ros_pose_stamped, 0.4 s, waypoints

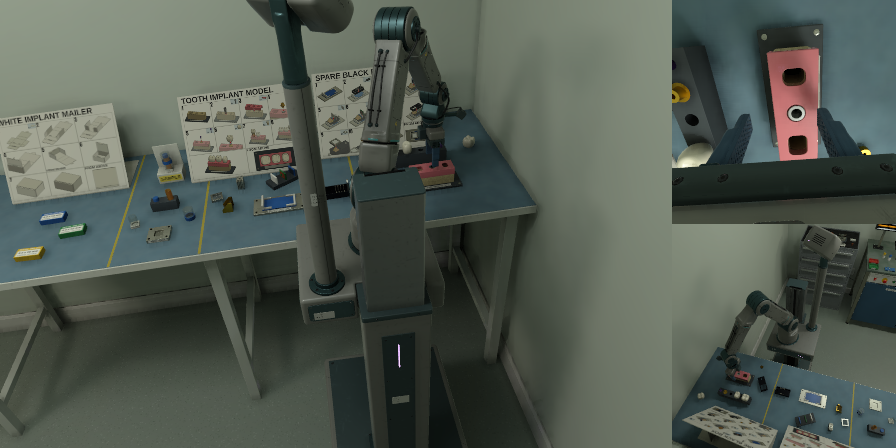R 439 -232 95, 0 0 -100, -100 -2 0, 67. Base. Camera -993 124 1032, 78 -1 -63, -9 -99 -10
pose: {position: {x: 0.4389, y: -0.2317, z: 0.0951}, orientation: {x: 0.715, y: -0.699, z: 0.002, w: 0.000}}
gripper: {position: 0.0675}
base: {forward: 0.0000, left: 0.0000, turn_left: 0.000}

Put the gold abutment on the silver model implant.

pose: {position: {x: 0.5425, y: -0.2550, z: 0.1014}, orientation: {x: 0.715, y: -0.699, z: 0.001, w: 0.000}}
gripper: {position: 0.0305}
